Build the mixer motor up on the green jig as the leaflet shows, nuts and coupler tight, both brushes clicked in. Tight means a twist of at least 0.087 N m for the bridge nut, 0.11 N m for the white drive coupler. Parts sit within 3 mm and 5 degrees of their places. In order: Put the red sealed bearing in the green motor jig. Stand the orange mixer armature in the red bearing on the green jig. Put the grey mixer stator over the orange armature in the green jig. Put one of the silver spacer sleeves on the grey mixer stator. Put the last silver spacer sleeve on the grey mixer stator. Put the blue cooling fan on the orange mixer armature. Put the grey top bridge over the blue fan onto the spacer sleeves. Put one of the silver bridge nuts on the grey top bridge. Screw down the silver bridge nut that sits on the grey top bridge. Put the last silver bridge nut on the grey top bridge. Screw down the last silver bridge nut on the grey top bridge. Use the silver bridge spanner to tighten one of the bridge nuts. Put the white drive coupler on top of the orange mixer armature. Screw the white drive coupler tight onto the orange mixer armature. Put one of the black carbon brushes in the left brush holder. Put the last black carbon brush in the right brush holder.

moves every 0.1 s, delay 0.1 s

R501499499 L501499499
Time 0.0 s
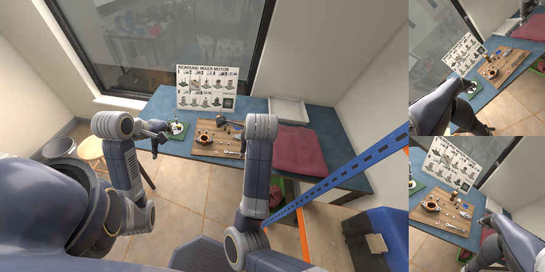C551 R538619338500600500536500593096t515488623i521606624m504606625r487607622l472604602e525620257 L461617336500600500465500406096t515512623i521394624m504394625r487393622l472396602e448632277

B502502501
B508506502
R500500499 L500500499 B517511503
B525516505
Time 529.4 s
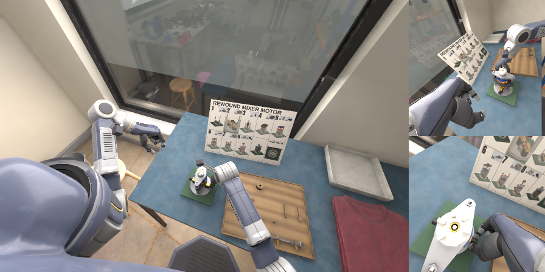C551 R508678319469591474536537585003t516534624i516558625m507545562r490543556l478542551e545632237 L451633341516594470413499451013t515473625i515434626m507457574r490459566l479461560e428625283

hold
hold
R501499499
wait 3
Rt504521492i504480491
Rt501506498i501494498
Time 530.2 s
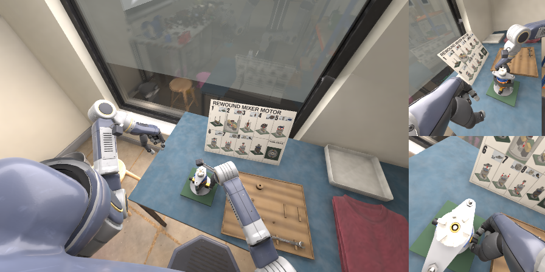C551 R508678320469591474536537585003t516534624i516558625m507545562r490543556l478542551e544632237 L450633341516594470413499451013t515473625i515434626m507457574r490459566l479461560e427625283

Rt500499500i499501500
Rt499498500i498502500
Rt500497500i499503500
Rt500496500i499504500m500500501
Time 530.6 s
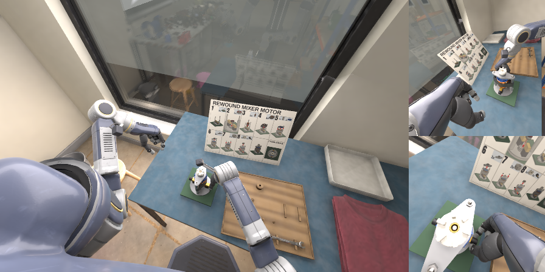C551 R508678320469591474536537585006t516532625i516561626m507545562r490543556l478542551e544632237 L450633341516594470413499451013t515473625i515434626m507457574r490459566l479461560e427625283

Rt500491500i499509500m500500502r500500503l500499504
Rt499493500i499507500m500499504r500499504l500499503
Rm500499506r501496505l501498506
Rt500499500m500497506r500498505
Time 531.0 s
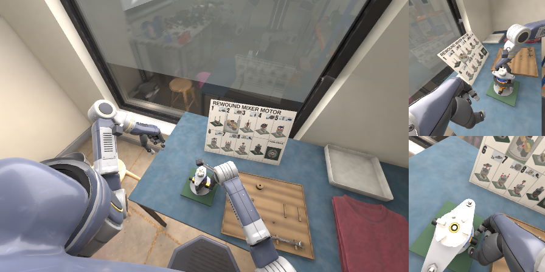C551 R508678320469591474536537585018t515524625i515569626m507545565r490542559l478541554e544632238 L450633341516594470413499451013t515473625i515434626m507457574r490459566l479461560e427625283

Rm500499506r500500504l500500503
Rm499500505r500501503l500500502
Rr500500502
Rr500500502
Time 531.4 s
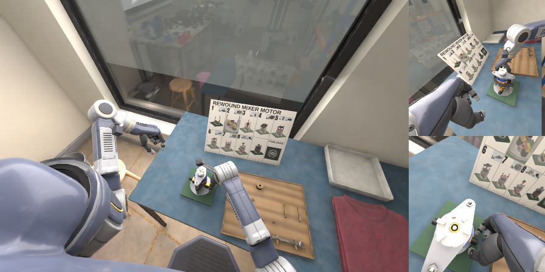C551 R508678320469591474536537585018t515524625i515570626m506543572r490541564l478540558e544632238 L450633341516594470413499451013t515473625i515434626m507457574r490459566l479461560e427625283

R502499498m500500502l501500501
R508497496r500500501
R514495493
R517494492501500500500
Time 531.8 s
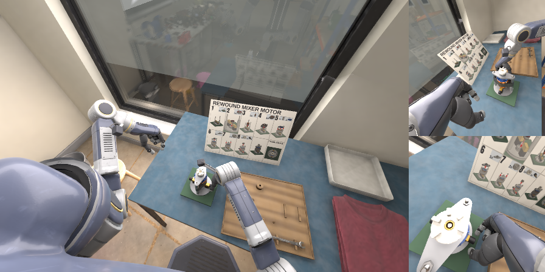C551 R510677319469591474537537585018t515524625i515570626m506543574r490541566l479539559e545632237 L450633341516594470413499451013t515473625i515434626m507457574r490459566l479461560e427625283

R517492492503498500500
R518487492505495500500
R520481491508493501500
R524476488511490501500
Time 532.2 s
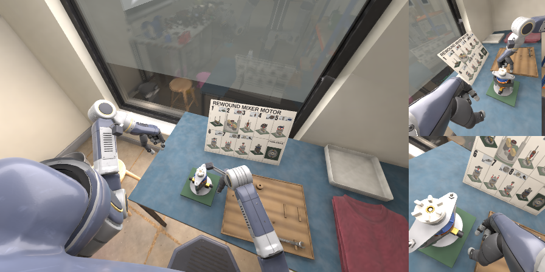C551 R518672316470593478532532589018t515524625i515570626m506543574r490541566l479539560e548633231 L450633341516594470413499451013t515473625i515434626m507457574r490459566l479461560e427625283

R528472486512489502500
R528470486513489503500
R525472488512490503500
R522475491510491503500
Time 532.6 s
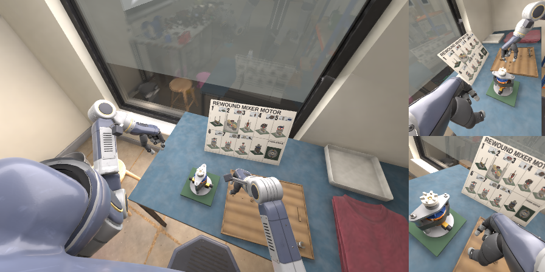C551 R530660311469595491516514598018t515524625i515570626m506543574r490541566l479539560e552634218 L450633341516594470413500451013t515473625i515434626m507457574r490459566l479461560e427625283

R518477492508492503500
R514481494507494502500
R512485495505495502500
R509490495503496502500
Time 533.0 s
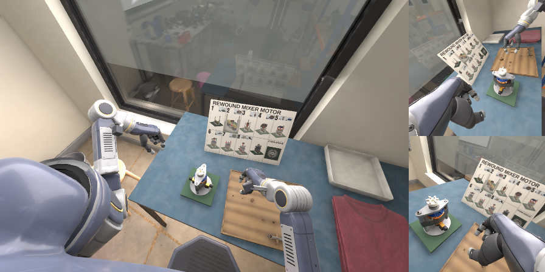C551 R537651308467594499505503600018t515524625i515570626m506543574r490541566l479539560e552633211 L450633342516594470413499451013t515473625i515434626m507457574r490459566l479461560e427625283

R506494496502498501500
R503497498
hold
hold
